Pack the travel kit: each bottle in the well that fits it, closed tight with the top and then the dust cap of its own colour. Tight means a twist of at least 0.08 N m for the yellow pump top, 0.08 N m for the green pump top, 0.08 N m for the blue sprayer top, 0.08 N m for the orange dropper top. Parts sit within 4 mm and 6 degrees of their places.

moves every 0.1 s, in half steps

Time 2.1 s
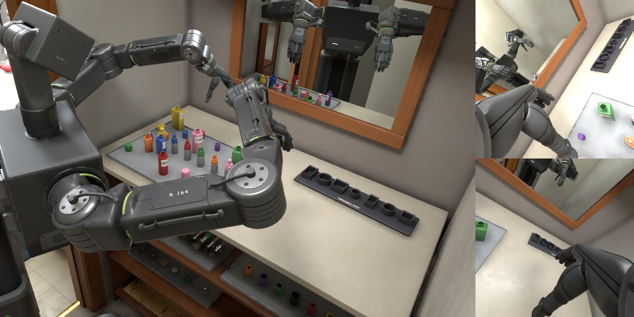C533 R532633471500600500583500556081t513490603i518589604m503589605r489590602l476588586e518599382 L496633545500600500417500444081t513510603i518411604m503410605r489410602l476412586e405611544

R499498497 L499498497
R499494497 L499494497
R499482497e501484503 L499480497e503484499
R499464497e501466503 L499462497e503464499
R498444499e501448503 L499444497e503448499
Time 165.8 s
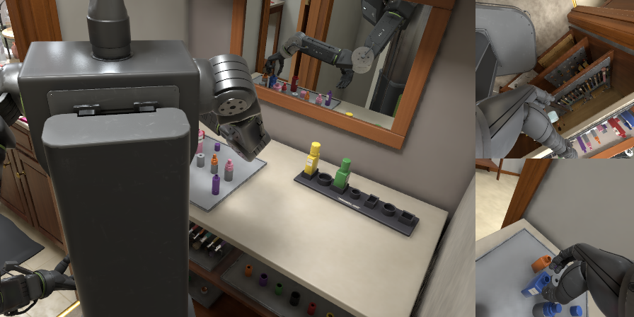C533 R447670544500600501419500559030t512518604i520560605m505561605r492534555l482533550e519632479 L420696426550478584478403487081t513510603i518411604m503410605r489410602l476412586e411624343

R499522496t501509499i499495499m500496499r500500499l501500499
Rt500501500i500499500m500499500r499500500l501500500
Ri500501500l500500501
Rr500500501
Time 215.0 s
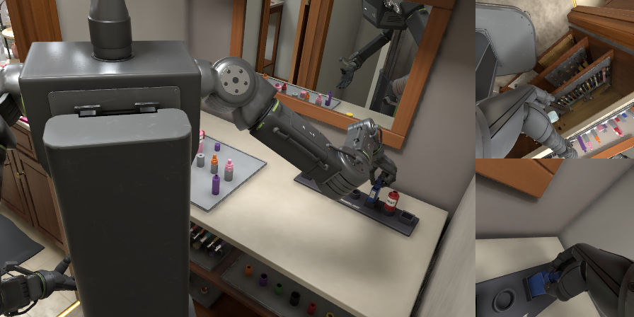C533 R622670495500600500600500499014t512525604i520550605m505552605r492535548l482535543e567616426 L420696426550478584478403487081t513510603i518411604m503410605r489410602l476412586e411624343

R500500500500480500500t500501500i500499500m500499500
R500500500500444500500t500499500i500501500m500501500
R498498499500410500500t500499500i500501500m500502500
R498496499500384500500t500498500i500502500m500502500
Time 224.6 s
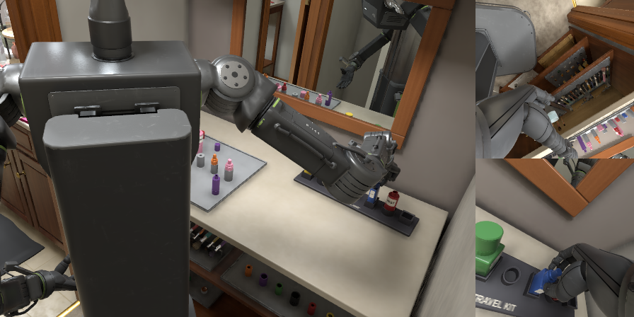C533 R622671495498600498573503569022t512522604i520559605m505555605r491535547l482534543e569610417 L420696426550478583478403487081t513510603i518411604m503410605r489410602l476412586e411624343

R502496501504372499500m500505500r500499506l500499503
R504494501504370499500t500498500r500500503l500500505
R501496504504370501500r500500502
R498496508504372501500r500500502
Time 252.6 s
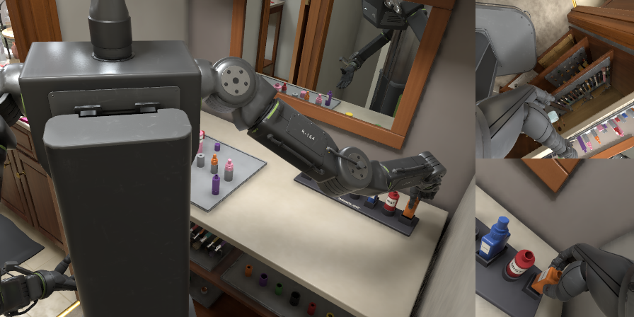C533 R645675479501600499562500578022t512521605i520556605m505557605r492536547l482535543e568615426 L420696426550478584478403487081t513510603i518411604m503410605r489410602l476412586e411624343

R497512501
R497512501
R496510499t503514496
R496510499
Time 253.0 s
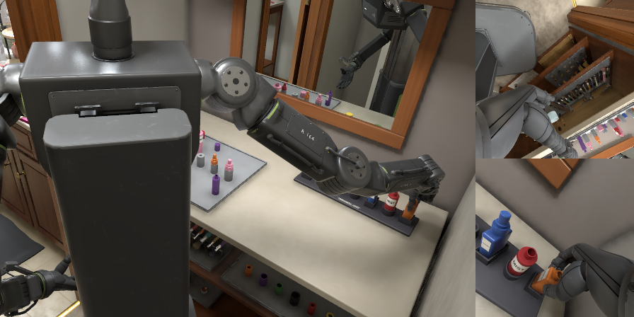C533 R645677479501600499562500578023t512521605i520556605m505556605r492536547l482535543e567615427 L420696426550478584478403487081t513510603i518411604m503410605r489410602l476412586e411624343

R496510499
R496510499
R496512499
R496512499
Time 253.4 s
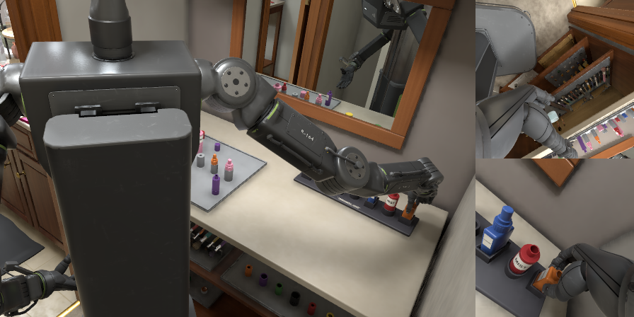C533 R645679478501600499562500578022t513522605i520556605m505557605r492536547l482535543e567616428 L420696426550478584478403487081t513510603i518411604m503410605r489410602l476412586e411624343

R498510499
R498506499
hold
hold
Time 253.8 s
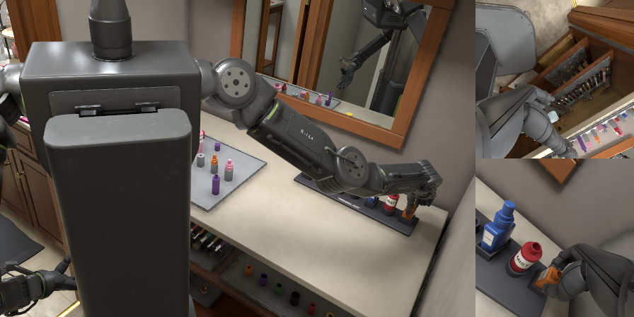C533 R645680478501600499562500578022t513522604i520556605m505557605r492536547l482535543e567616429 L420696426550478584478403487081t513510603i518411604m503410605r489410602l476412586e411624343

hold
R497496501t500507498i500496499m500496499
R497494501t500499500i500499500m500499500
R497490501i500501500m500501500
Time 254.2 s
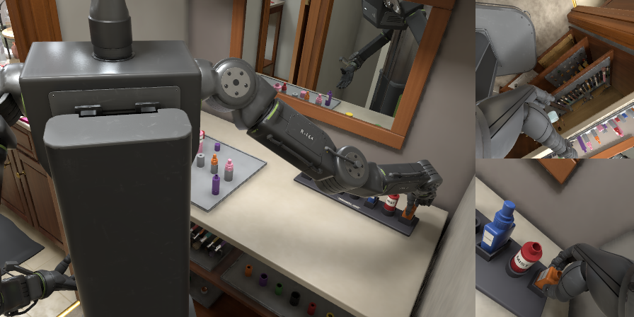C533 R645680478501600499562500578024t513520604i520557605m506557605r492536547l482535543e567616429 L420696426550478584478403487081t513510603i518411604m503410605r489410602l476412586e411624343

R498484499t500499500i500502500m500502500
R498466499t500499500i500503500m500503500
R497444501t500498500i500503500m500503500
R486414504500494500500t500495500i500505500m500505500r500500501l500498502
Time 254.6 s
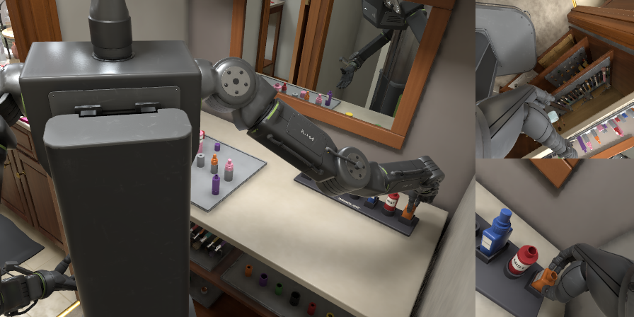C533 R645676478501600499562500578029t513519605i520560605m506560606r492536547l482535543e567615426 L420696426550478584478403487081t513510603i518411604m503410605r489410602l476412586e411624343

R468394509500486500500r500498505l500499502
R436394515500478500500r500499504l500498504
R406412525500470500500t500499500e489490427
R385442533499466502500r500500502l501498503
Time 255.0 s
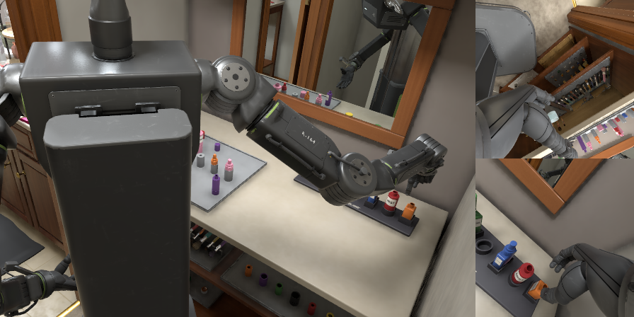C533 R637660480502600499555500584037t513515605i520564605m506564606r492535551l482533547e567613415 L420696426550478584478403487081t513510603i518411604m503410605r489410602l476412586e411624343

R373468537499464502500l501499502
R368488540499464502500r500500502
R364496539501464503500r500500502l500500501
R361502540501462504500
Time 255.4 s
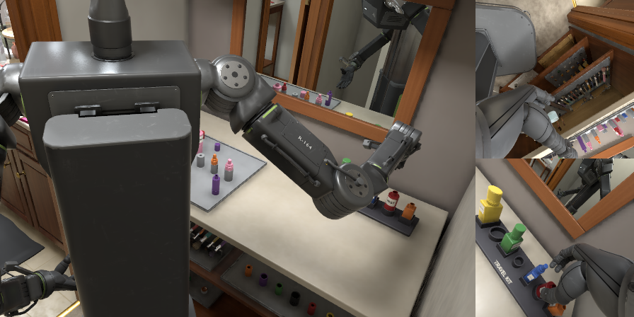C533 R617656486502600499537500593037t513514605i520564605m506564606r492534554l482532549e563615407 L420696426550478584478403487081t513510603i518411604m503410605r489410602l476412586e411624343

R358502543501462504500
R357506547499462502500r500500501l500501501
R356510551499464502500
R358510551501464503500r500499501
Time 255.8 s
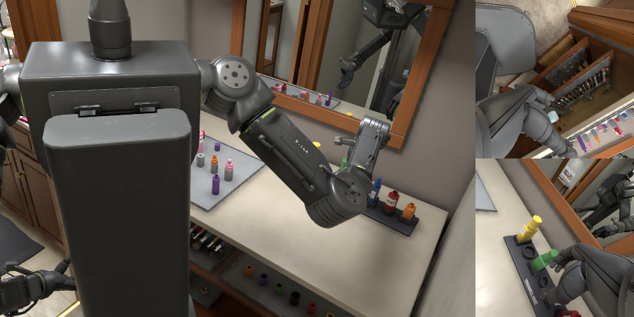C533 R595657494502600499517501598037t513514605i520564605m506564606r492534555l482533550e560618404 L420696426550478584478403487081t513510603i518411604m503410605r489410602l476412586e411624343

R358508550501464503500
R360506546501462503500
R358506543501462503500
R361506542501462503500
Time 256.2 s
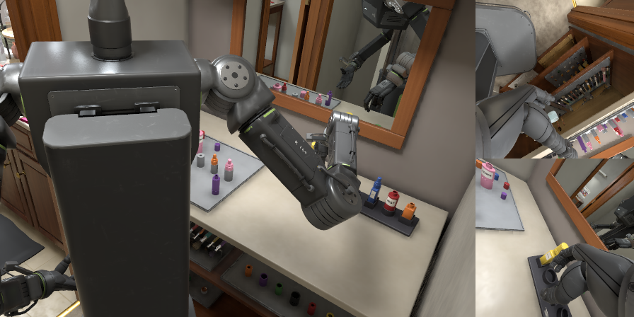C533 R573658501502600500497500600037t513514605i520564605m506564606r492533556l482533550e559620406 L420696426550478584478403487081t513510603i518411604m503410605r489410602l476412586e411624343

R361508542499464502500
R361510542499464502500
R358510543499464502500
R356510543501462503500
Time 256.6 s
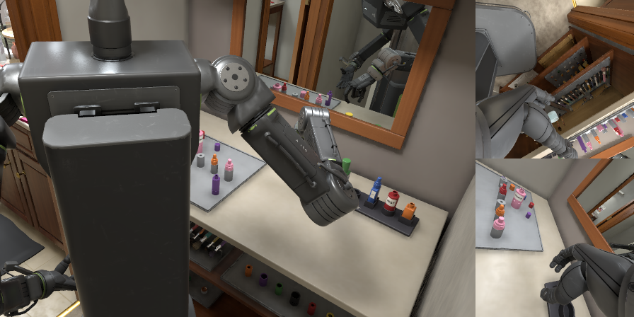C533 R550660508501600500477501597037t513514605i520564605m506564606r492533556l482533550e559622412 L420696426550478584478403487081t513510603i518411604m503410605r489410602l476412586e411624343

R355508542501462503500
R355506542501462503500
R356506543499464502500
R359510541499464502500
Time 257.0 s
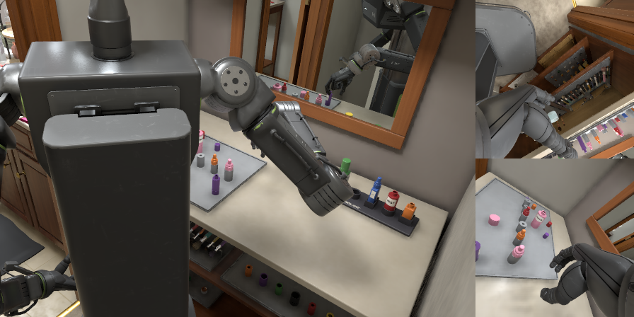C533 R527661515501600500458501591037t513514605i520564605m506564606r492533556l482533550e560625424 L420696426550478584478403487081t513510603i518411604m503410605r489410602l476412586e411624343

R359516541501466503500
R362522538501474503500
R369528536
R390536528
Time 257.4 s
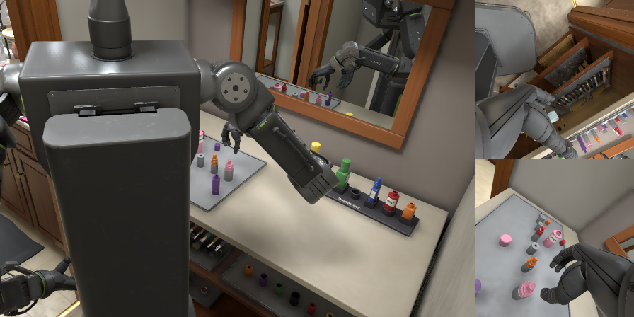C533 R506665521500600500445501583037t513514605i520564605m506564606r492533556l482533550e555630438 L420696426550478584478403487081t513510603i518411604m503410605r489410602l476412586e411624343

R416540520
R450532511
R475518505
hold
